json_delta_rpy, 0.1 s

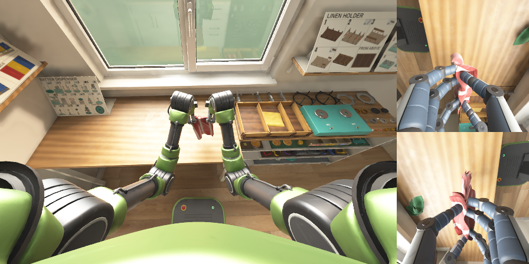R 565 -63 1057, 7 14 -99, -100 0 -7, 5, tips 0 -9 143, 12 16 145, -12 10 147. L 563 29 1056, 7 -14 -99, 100 -2 8, 1, tips 0 3 144, 12 -20 145, -12 -10 148. Base. Head 0 58. Camera 104 0 1651, 53 0 -85, 0 -100 0

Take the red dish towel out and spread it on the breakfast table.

{"right": {"position": {"x": -13.1, "y": -0.7, "z": -5.0}, "rotation": {"roll": 0.0, "pitch": 0.6, "yaw": 0.0}, "grip": 0.00}, "left": {"position": {"x": -13.0, "y": -0.3, "z": -5.8}, "rotation": {"roll": 0.0, "pitch": 0.5, "yaw": 0.3}, "grip": 0.00}}
